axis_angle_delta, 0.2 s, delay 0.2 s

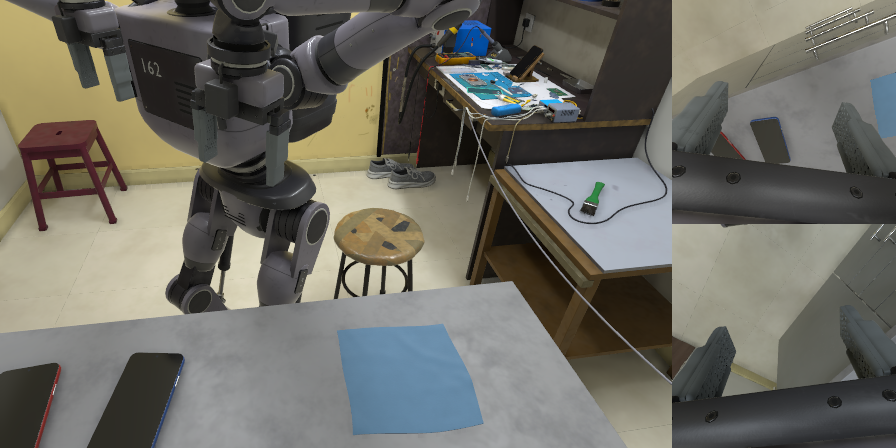R 279 18 1145, 0 0 -100, 0 100 0, 94. L 306 366 1124, 4 -9 -99, -19 98 -10, 94. Camera 663 777 1403, -66 -47 -58, -59 81 1

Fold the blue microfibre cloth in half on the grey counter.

right position: 0.0 0.0 0.0
left position: 2.0 9.7 -3.3; rotation: -0.04 -0.25 0.97 13.8
